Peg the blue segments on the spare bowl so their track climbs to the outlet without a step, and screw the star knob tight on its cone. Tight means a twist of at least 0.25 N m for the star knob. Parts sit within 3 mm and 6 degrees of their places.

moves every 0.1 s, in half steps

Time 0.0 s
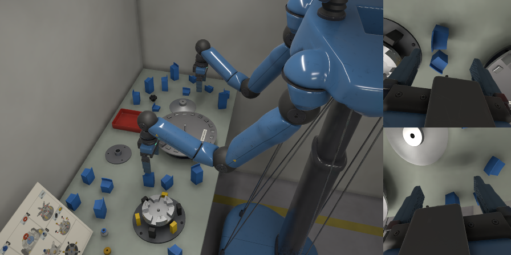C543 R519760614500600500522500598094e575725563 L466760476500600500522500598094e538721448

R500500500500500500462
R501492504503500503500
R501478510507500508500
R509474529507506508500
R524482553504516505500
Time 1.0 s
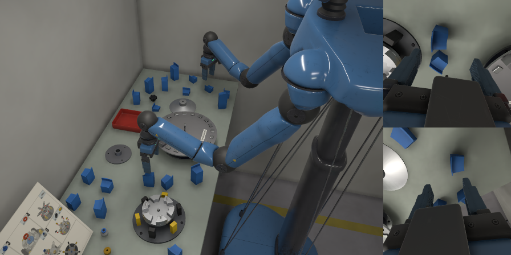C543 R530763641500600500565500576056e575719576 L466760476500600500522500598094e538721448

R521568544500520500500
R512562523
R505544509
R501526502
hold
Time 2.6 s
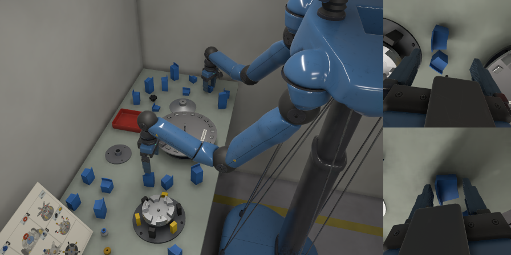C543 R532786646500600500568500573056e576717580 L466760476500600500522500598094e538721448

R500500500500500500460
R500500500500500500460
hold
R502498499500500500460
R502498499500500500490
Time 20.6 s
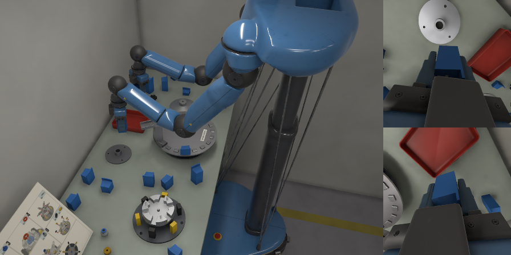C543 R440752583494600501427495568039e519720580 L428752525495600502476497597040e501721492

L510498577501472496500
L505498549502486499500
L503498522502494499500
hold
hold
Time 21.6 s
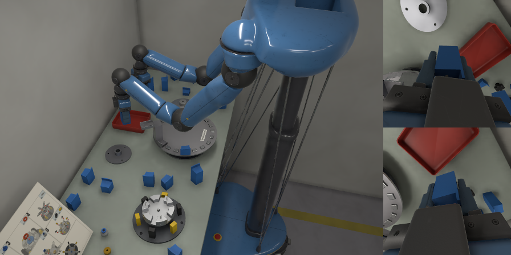C543 R443752585494600501430495571039e521720579 L431752537497600502470497595040e499718497

B487522461
B484528451
B481532442
B479536435
B478539429
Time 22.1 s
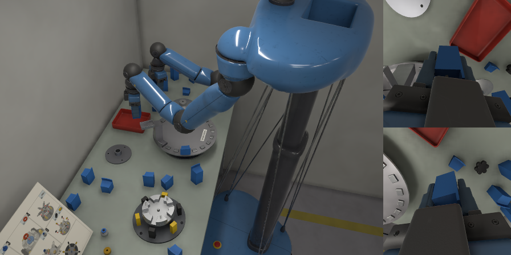C543 R465752592494600502446495584039e539720571 L443752547497600503491497600040e500718495

B477542426
B476542424
B476542424
B477541427
B478539430
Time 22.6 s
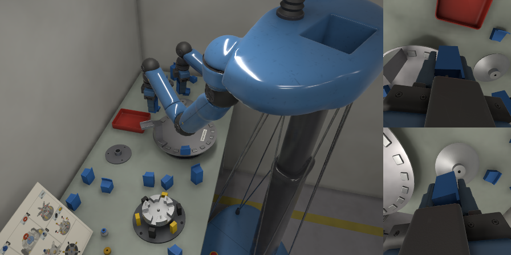C543 R496751595495600504473495596039e560720554 L461751558498600503519497598040e502718492

B480536436
B482531444
B484526452
B488520462
B491514474
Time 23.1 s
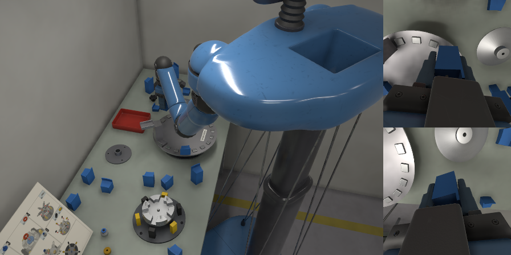C543 R515751592495600505491495599039e572720538 L474751562499600504537497593040e502718489

B495507486
hold
hold
hold
hold
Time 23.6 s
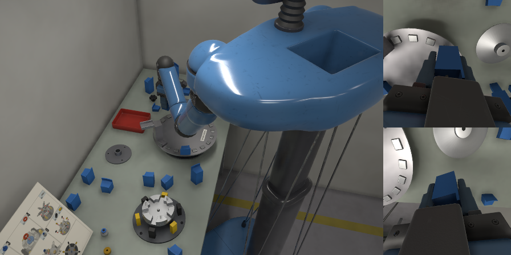C543 R516752592496600505492495600039e573720536 L476752563499600504539497592040e502718489

hold
hold
hold
hold
L502500501
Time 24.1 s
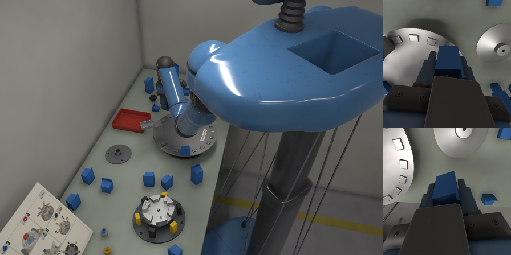C543 R516751592496600505492495600039e573720536 L475752563499600504539497592040e502718489

hold
R502500505500502500500 L506500501500498500500
R506502522500506500500 L519506504500492500500
R510506547498514499500 L538514510498482499500
R515512575495528497500 L562522517497464498500
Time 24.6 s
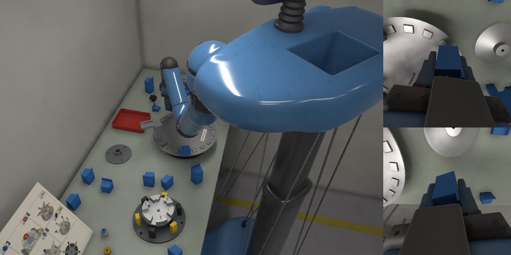C543 R518753599497600504501496600039e572718539 L482754564499600503528498596040e504718489

R518514590493536496500 L573526521497454498500
R518514590495536497500 L571526522497456498500
R516510573497528498500 L557522516498464496500
R509504549501518498500 L541514509499478497500
R504500525503508499500 L523506504
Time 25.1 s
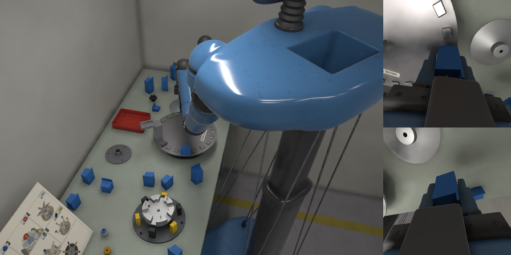C543 R522756619500600500526500597039e569707554 L497760569500600500497500600040e510718492

R502498508 L510500499500498500500
R500498500500500500500
hold
R500500500
L499504502
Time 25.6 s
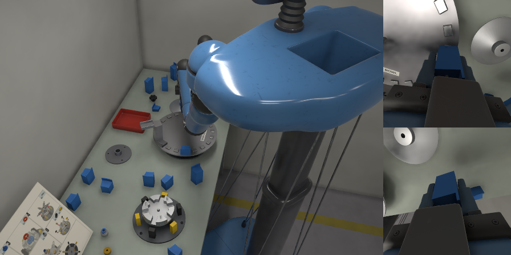C543 R522756619500600500526500597039e569706555 L498760569500600500496500600040e511718492

L498512499
L498516499
L500516500
L500514500
L501512498
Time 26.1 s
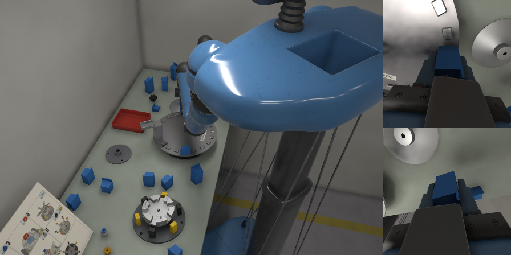C543 R522756619500600500526500597039e569706555 L497765569500600499496501600040e511718491

L501512498
L500512500502500501500
L500508500
hold
hold
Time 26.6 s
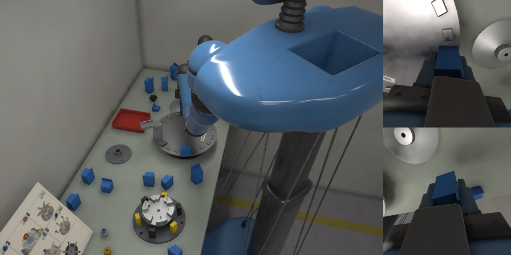C543 R522756619500600500526500597039e569706555 L498766569500600500496500600040e511718491

hold
L500504500500500500517
L500500500
hold
hold
hold
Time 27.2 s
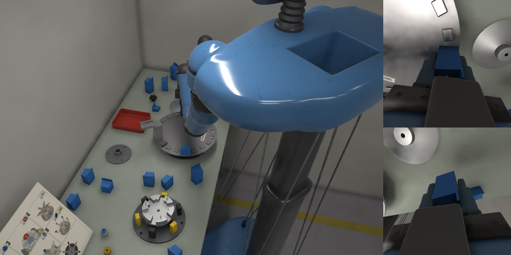C543 R522756619500600500526500597039e569706555 L498766569500600500496500600040e511718491

L500496500
L500476500
L499450502502500501500
L497420501508500502500
L489402499515502502500
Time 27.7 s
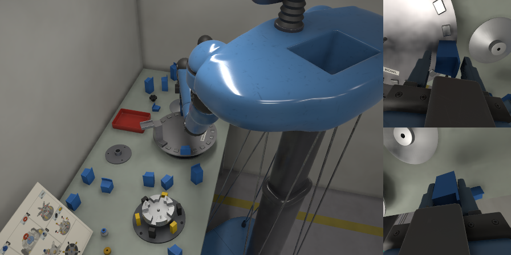C543 R522756619500600500526500597039e569706555 L497755569499600503496497600057e511718491

L460420489519506504500
L428450477517512507500
L401482464508522509500
L386504458501530510500
L382516456495538509500
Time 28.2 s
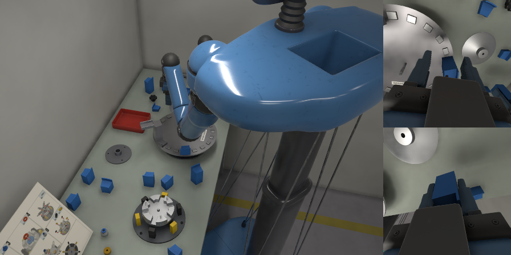C543 R522756619500600500526500597039e569706555 L476744562495599515513486598057e504720485

L386522454492544509500
L392522450489548507500
L398522445488550505500
L403522436487554502500
L407522429487558502500
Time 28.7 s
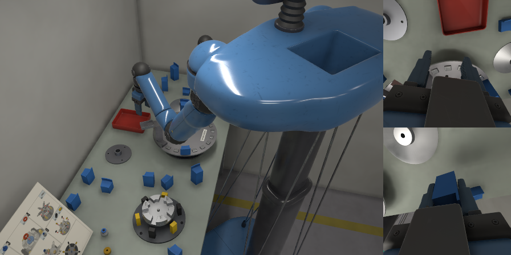C543 R522756619500600500526500597039e569706555 L447750547496600508557496582057e492720481

L413522423488558500500
R499498497 L420522418489558499500
R496494486 L425522414492560498500
R493490471 L429520411494560499500
R488486445 L431522406496558500500
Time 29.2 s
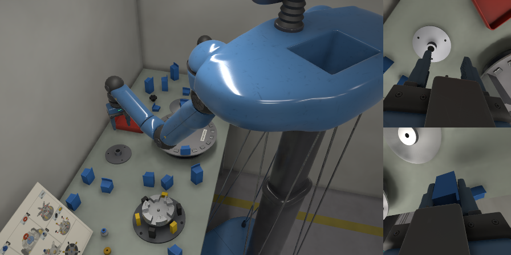C543 R521755616500600500526500597039e569708553 L424757525500600501592500539057e482719473

R482484423 L433522402498558499500
R476486408 L434520401500556500500
R475494406 L438520398499552502500
R475512406 L439522397499548502500
R477526411 L442522396499542502500
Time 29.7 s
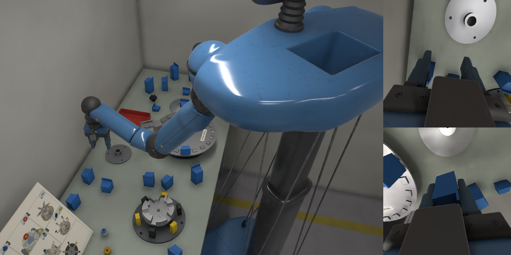C543 R515754592500600501526499597039e570717539 L406763497501600501599500489057e476720462

R481536427 L447520399499534502500
R485538445 L453518409499528502500
R490532465 L465512432499518502500
R496522479 L480506459499508502500
L492502482
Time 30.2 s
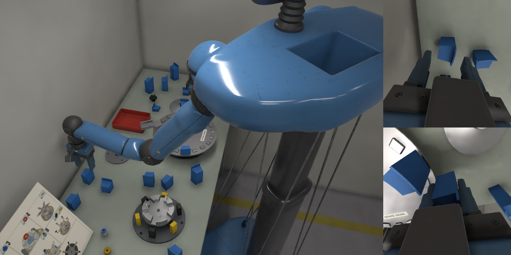C543 R511762578500600500526500596039e572722530 L395767475500600500594500467057e472719454

R500502500 L498500495500502500500
hold
hold
R495498484 L500528500
R491500467 L500558500
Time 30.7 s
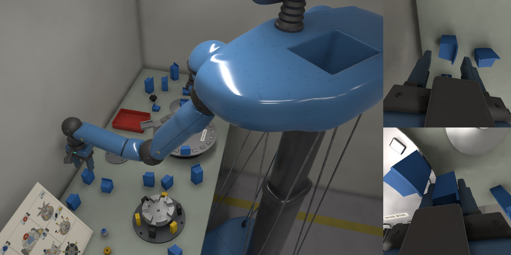C543 R510763577500600500526500597039e572722530 L395770475500600500594500466057e472719454

R489502459 L502572501
R489502462 L502572501
R492502470 L500558500
R496502479 L500540500499498502460
R498506487 L500520500499498502460
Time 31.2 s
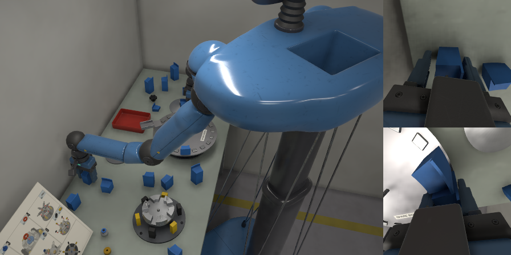C543 R508764568500600500526500597039e573724525 L395787475500600500594500467057e472719454

R499508493 L502506501500500500460
R499510497
R500512500 L500500500500500500460
R500514500 L500500500500500500490
R500512500 L500498500500500500490
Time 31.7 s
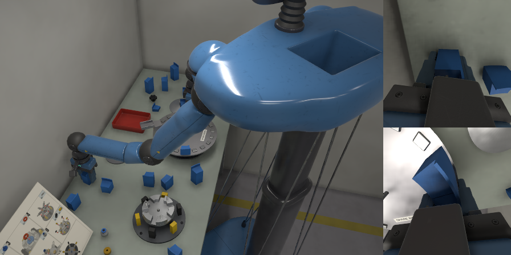C543 R508767567500600500526500597039e573724525 L395788475500600500594500467039e471719454

R500508500 L500498500500500500490
L500500500
hold
hold
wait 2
R500504500500500500517 L502476501
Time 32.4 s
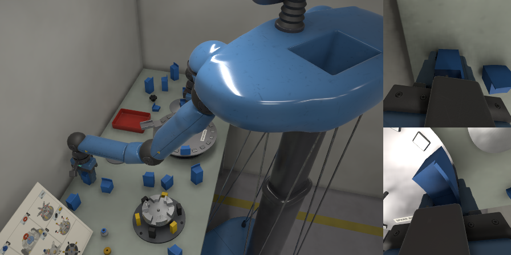C543 R508767567500600500526500597039e573724525 L395787475500600500594500467039e472719454

R500500500 L508448502
L532424509500498500500
L561410514500496500500
L590422519502492504500
R503494499 L611446524503486506500
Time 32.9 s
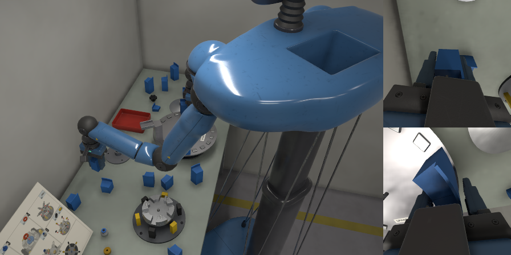C543 R508767567500600500526500597056e573724525 L411767478496600501596504472039e483726452

R503484499 L623468526505482507500
R500470500501500503500 L624480529507480508500
R496448502506500510500 L623484531509476508500
R495428504512500519500 L625486532510474503500
R499426506516500521500 L625486539510472499500
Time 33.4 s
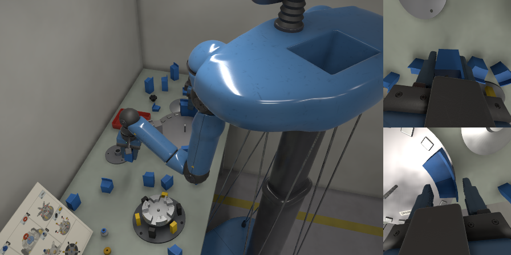C543 R507753568490599506526496596056e574725524 L445761487489599506599512494039e512734445

R506436510514500520500 L621486546511470497500
R521456523509498512500 L619486554514470496500
R536476539505494503500 L617484562515470494500
R550494554505488496500 L612484570514468492500
R561510562506482494500 L607486579513470489500
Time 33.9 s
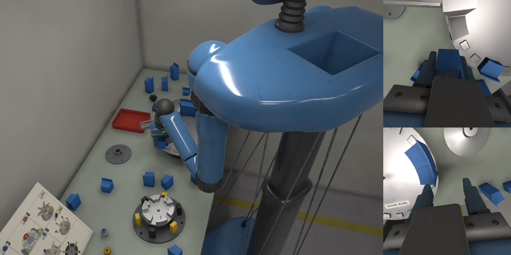C543 R516745578484598513520490597056e579726525 L476757503489598514597507524039e523734435

R567520564505476491500 L601486585511470488500
R567526564504474489500 L598484590511470488500
R566528563501472487500 L593484596510472487500
R567528561499472486500 L588484600508476486500
R568526559493474484500 L584486603506478485500
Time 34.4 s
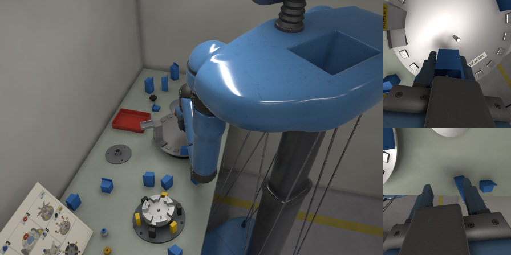C543 R535753595492599510493489599056e585726531 L502753529495598520587495548039e518734446

R565526555488476484500 L583488605502478488500
R556524550488482489500 L582494606497482489500
R548520541491488492500 L579504600490484490500
R534512529494492494500 L567530580479490493500
R521506516498496496500 L553550557471494498500
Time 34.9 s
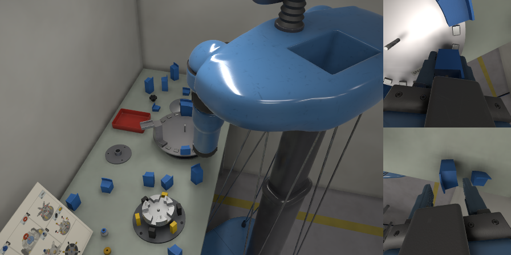C543 R548758607500600500479500598056e586723540 L522756553500600508579495561039e520728472

R509502508 L530552533479498500500
R502500501 L511542513489500499500
L503524502
L501506498500500500500
hold
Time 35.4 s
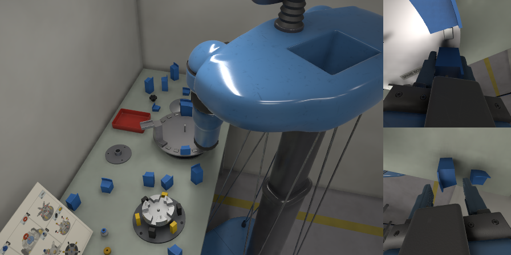C543 R549758607500600500479500598056e586723540 L525764556500600500579500562039e521725479

L502498501
hold
hold
R499528502 L500496500
R497556501 L500494500499498502500
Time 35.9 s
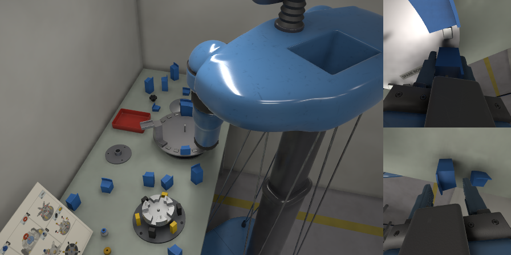C543 R549763607500600500479500598056e587723540 L525763556500600500579500562039e521725479

R498570499 L501492498
R500570500 L501494498499500502500
R503560499 L501504498499500502500
R501544498500500500460 L500514500
R500522500500500500460 L498516499
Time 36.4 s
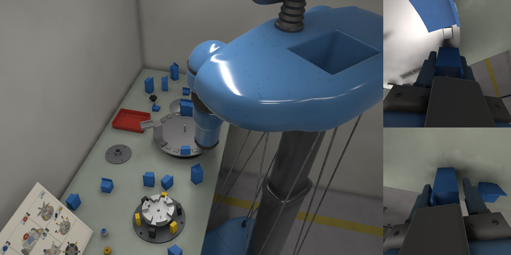C543 R549779607500600499479501598056e588724538 L525764556499600499578502562039e522725479

R500504500502500501460 L498514499
L500514500
R500498500500500500460 L501514498
R500498500500500500490 L501512498
R500498500500500500490 L500510500
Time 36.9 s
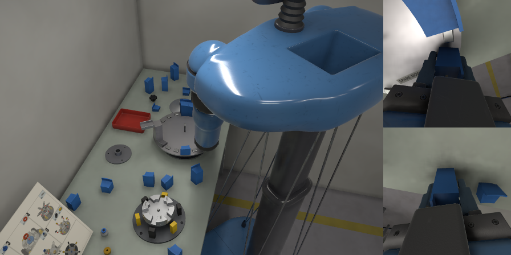C543 R549779607500600500479500598040e588724538 L525768556499600499578502562039e521726478

R500500500500500500490
hold
hold
hold
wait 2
R500486500 L500504500500500500517
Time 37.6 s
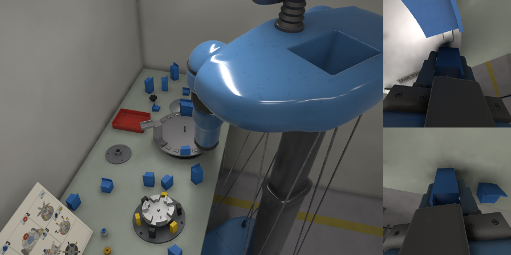C543 R549778607500600500479500598040e588724538 L525768556499600499578501562039e521726479

R498470499 L500500500
R496446500
R491426500502500501500
R481414496505500503500
R472414493509502505500 L500494500
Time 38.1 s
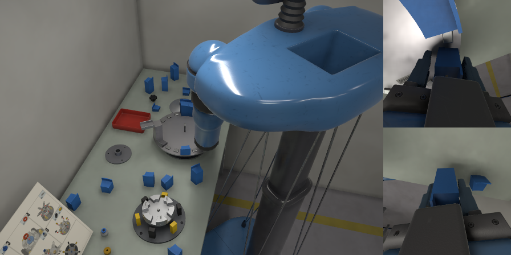C543 R545760607498600504479496598040e586723539 L525768556499600499578501562056e521726479

R455422490508508507500 L500476500502500501500
R436436487505518507500 L498452499504500500500
R423456486503524506500 L493420501522500498500
R416472482502528505500 L483398497538500498500
R412486477497532505500 L465396480541494500500
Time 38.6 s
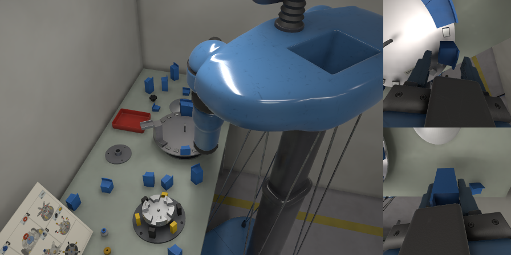C543 R526747603494599508500492600040e578720541 L522748556499598519578489562056e521727475

R412496477494536503500 L446406462538488501500
R414500477493540501500 L426438444530480501500
R416502473492542498500 L409470433518474501500
R420504471490542497500 L402494426507468499500
R423502466491542495500 L402508421501462498500
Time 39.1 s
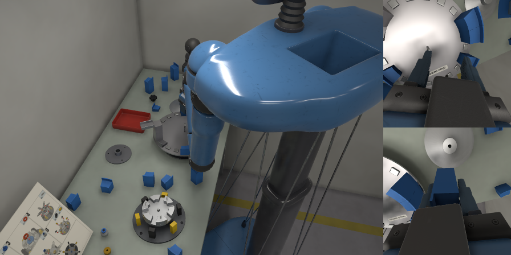C543 R503748596498600502538499592040e563711543 L500737539492593537562476575056e517732458

R426502460495544497500 L403514420501458498500
R428502457497546498500 L403514420501456498500
R432500450498546499500 L404514418499454497500
R434500446500546500500 L404514418498452496500
R439502442500546500500 L406516419498450495500
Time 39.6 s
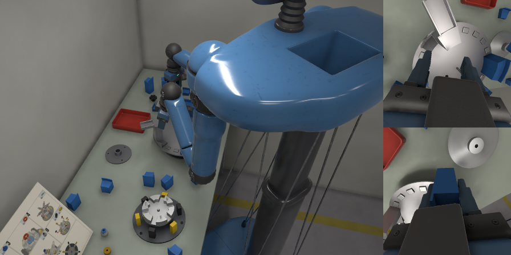C543 R483749582501600500574499567040e550702540 L473741517481593531524474593056e517734444

R443502438499546502500 L405516421498448495500
R446502433501544503500 L405516421498446495500
R451502428500542500500 L406514419498446495500
R456502424500542500500 L407514420500446496500
R457502422499540502500 L407514420500448496500
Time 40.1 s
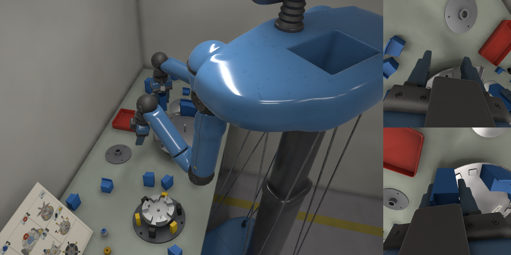C543 R469750563500600500595500532040e543699532 L448744495474594520475473593056e516734443

R459504419499536502500 L408514418499448493500
R459504419500532500500 L407514420499448493500
R460506420500526500500 L406514419501450494500
R460508420500522500500 L407514417501452494500
R466514430500514500500 L407514417499454490500
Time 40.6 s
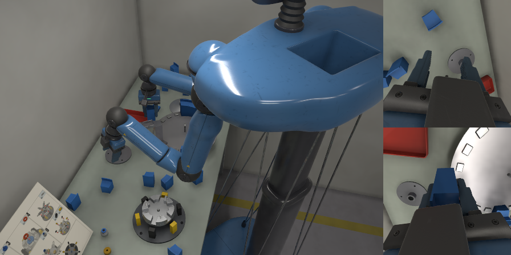C543 R458752541500600500600500506040e536695522 L422748473475596509434476571056e504733446

R473518446500506500500 L408516418497456485500
R482518467499502502500 L410516419496460482500
R491516483 L411516417497464480500
R497508494 L413524418497470477500
L417536423498476476500
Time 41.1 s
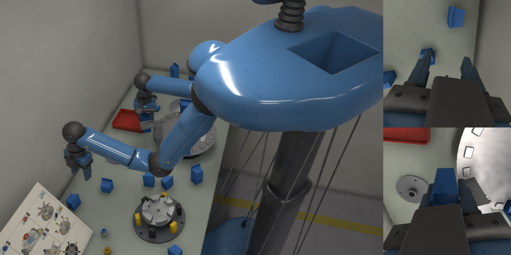C543 R455756534500600500600500504040e533692518 L398754451493600501411493545056e480725445

L432554438498484483500
R503500499 L449568453499490490500
L472562473498496495500
L488542489
L499522497
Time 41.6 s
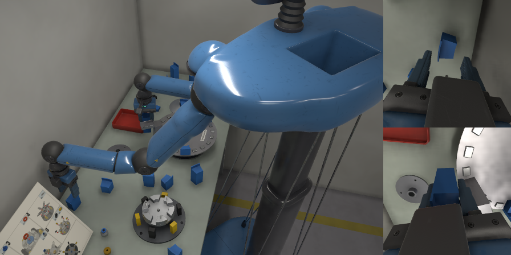C543 R455756534500600500600500505040e533692518 L388768442501600500408501540056e467717441

hold
hold
R500498500
hold
hold
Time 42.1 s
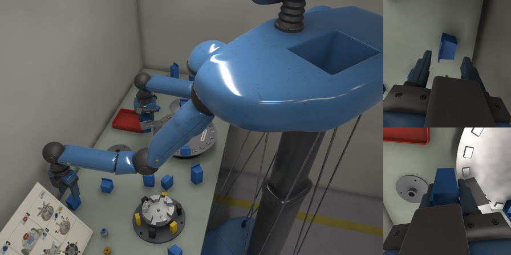C543 R455756534500600500600500505040e533692518 L388769442500600500408500540056e468718441

R516500500 L498526499
R533500498 L499554497
R541502500 L501568498
R540502502 L500568500
R532502500 L500558500
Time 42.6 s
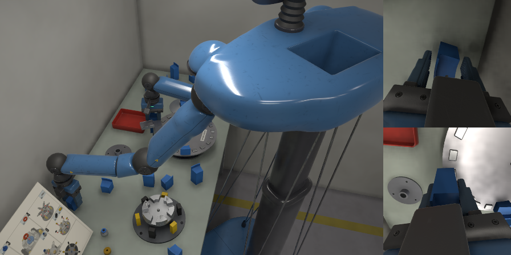C543 R463757534499600500600501505040e541703517 L388784442501600500408501540056e467717441

R523504499 L500542500500500500460
R513506501 L500522500501500503460
R506510501 L500504500501500503460
R502510501
R503512499 L503498499500500500460
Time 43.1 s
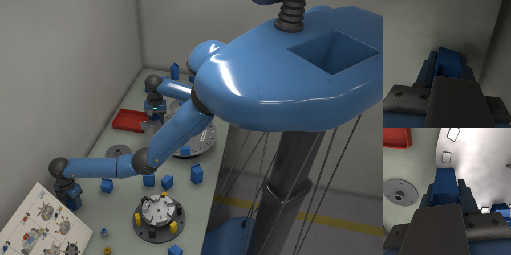C543 R466759534500600500600500505040e544706517 L388788442500600500408500540040e467717441

R500512500 L501500498500500500490
R500512500 L500500500500500500490
L499500502500500500490
L499500502
hold
hold
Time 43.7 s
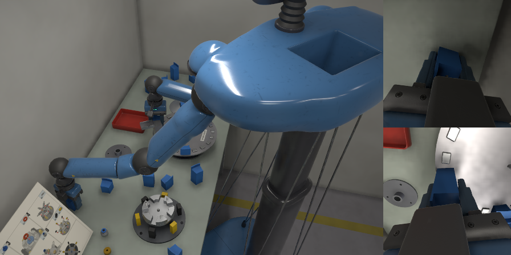C543 R466760534500600500600500504040e544706517 L388788442499600500408499540039e467717441

hold
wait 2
R500504500500500500517 L502482501
R500500500 L502462504
L508436514
L516418528499504497500
